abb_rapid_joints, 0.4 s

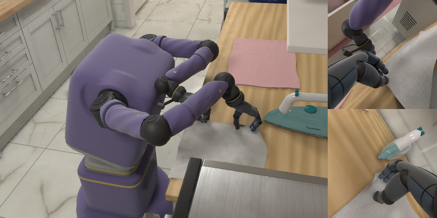R joints -50 142 84 99 79 -78 46, 634 -174 919, -5 -16 -99, 97 24 -8, 36, tips 17 14 105, 26 66 106, 7 66 106. L joints 117 -11 -90 111 27 -103 99, 482 -161 920, 56 -17 -81, -78 23 -59, 2, tips 17 -31 106, 26 -49 107, 7 -49 107. Torso joints 130. Camera 656 -1144 1730, -25 76 -61, 96 27 -6
T_ROB_R: MoveAbsJ [-50.3,142.2,84.4,99.1,79.2,-78.0,46.0], vmax, fine, tool0;
T_ROB_R: g_MoveTo 35.8;
T_ROB_R: Set_thumb [16.8,14.4,105.2];
T_ROB_R: Set_index [26.3,65.8,106.5];
T_ROB_R: Set_middle [7.2,65.8,106.5];
T_ROB_L: MoveAbsJ [117.5,-10.8,-89.8,111.5,26.6,-103.0,99.3], vmax, fine, tool0;
T_ROB_L: g_MoveTo 2.3;
T_ROB_L: Set_thumb [17.5,-31.4,105.8];
T_ROB_L: Set_index [26.3,-49.3,106.7];
T_ROB_L: Set_middle [7.2,-49.3,106.7];
Set_torso [129.9];

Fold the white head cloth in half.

T_ROB_R: MoveAbsJ [-51.5,143.5,83.4,93.4,79.6,-76.0,41.7], vmax, fine, tool0;
T_ROB_R: g_MoveTo 36.0;
T_ROB_R: Set_thumb [16.9,14.4,105.2];
T_ROB_R: Set_index [26.3,66.7,107.0];
T_ROB_R: Set_middle [7.2,66.3,106.7];
T_ROB_L: MoveAbsJ [116.7,-10.5,-90.3,107.1,26.5,-98.3,96.7], vmax, fine, tool0;
T_ROB_L: g_MoveTo 30.1;
T_ROB_L: Set_thumb [15.3,-3.8,106.9];
T_ROB_L: Set_index [26.3,-49.1,106.6];
T_ROB_L: Set_middle [7.2,-49.1,106.6];
Set_torso [129.0];
